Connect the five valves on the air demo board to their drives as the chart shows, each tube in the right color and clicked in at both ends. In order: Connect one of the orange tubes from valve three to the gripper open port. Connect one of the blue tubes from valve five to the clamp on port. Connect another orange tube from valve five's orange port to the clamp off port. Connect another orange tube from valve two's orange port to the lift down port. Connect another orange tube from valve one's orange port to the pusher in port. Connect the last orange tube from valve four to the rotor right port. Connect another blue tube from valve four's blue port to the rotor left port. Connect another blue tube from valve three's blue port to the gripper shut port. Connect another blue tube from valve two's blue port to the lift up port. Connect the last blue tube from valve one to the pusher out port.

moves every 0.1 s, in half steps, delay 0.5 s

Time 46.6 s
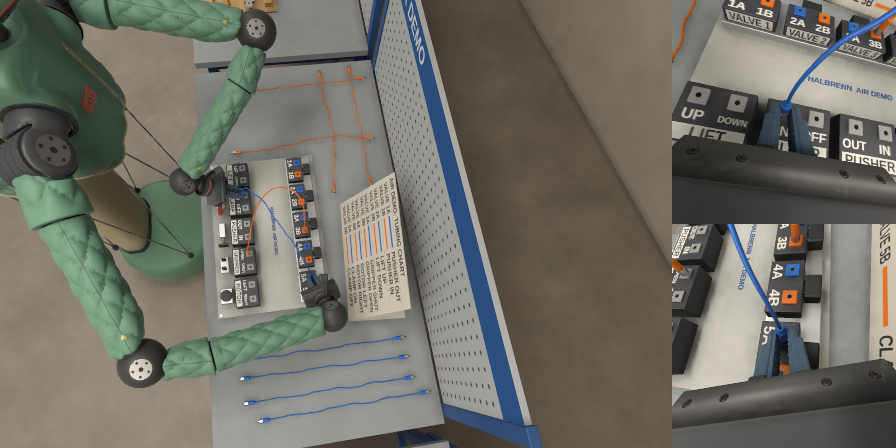C572 R500843316472569566592500540011e395778249 L439843389572569511514501401011e455749480

R496492501 L496494501
R500486494 L489488500
R506476483 L479478498
R512460466 L461462496e501490480
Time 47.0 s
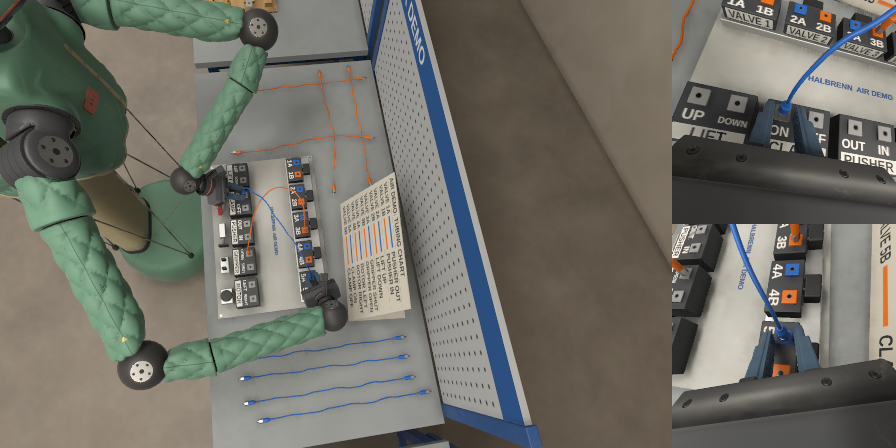C572 R500843317472570566592500540024e395778249 L440843389571570510514500401024e455749482

R518444452497500500500 L445448494e504482477
R526426440496500498500 L430428489500500503500e501484472
R529412440492498497500 L424414489498500507500e502486484
R531402466479496489500 L436404497496500523500e505454511
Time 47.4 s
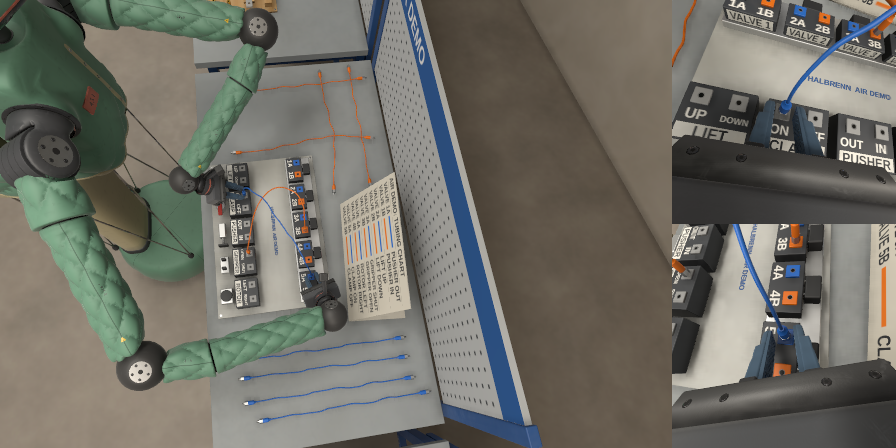C572 R500842316472570566592500540024e394777248 L439841389571570510514500401024e455749482

R530400505464490482500 L459404506495500538500e508426550
R531410545454486477500 L477414516493500548500e503442585
R532434575454482477500 L485436525493500551500e497482607
R532460599460480478500 L495462532493500548500e490508609
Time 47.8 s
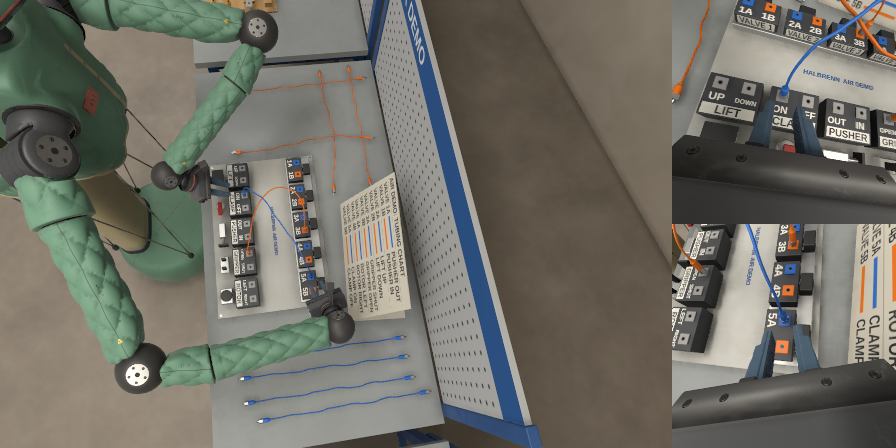C572 R505830305472571564592500540024e395773247 L427830387570571510514500401024e456746478

R533480611465478478516 L500480535493500542516
R530498617469476479500 L502498537495500538500
R530506620474476481500 L502506537495500535500
R530512623477476481500 L502512540495500532500
